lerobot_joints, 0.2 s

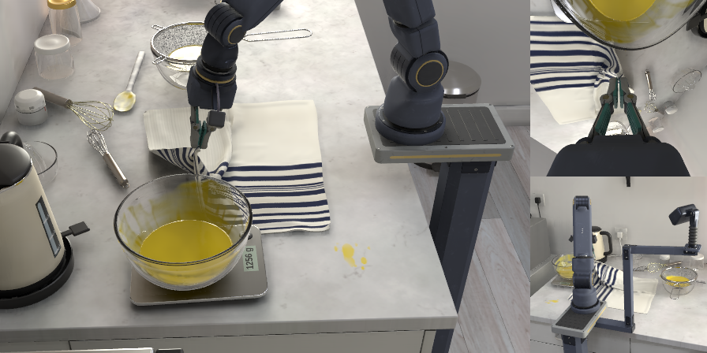R joints -14 16 12 109 -19 48 -59, 505 131 165, 22 -10 -97, 97 13 21, 2. Camera 441 1156 879, -4 -79 -62, -100 4 0
{"j1.pos": -14.0, "j2.pos": 16.4, "j3.pos": 12.0, "j4.pos": 108.6, "j5.pos": -19.4, "j6.pos": 47.5, "j7.pos": -59.3, "grip.pos": 2}

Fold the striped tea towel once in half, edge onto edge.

{"j1.pos": -19.4, "j2.pos": 15.6, "j3.pos": 11.0, "j4.pos": 109.1, "j5.pos": -21.9, "j6.pos": 55.1, "j7.pos": -47.3, "grip.pos": 0}
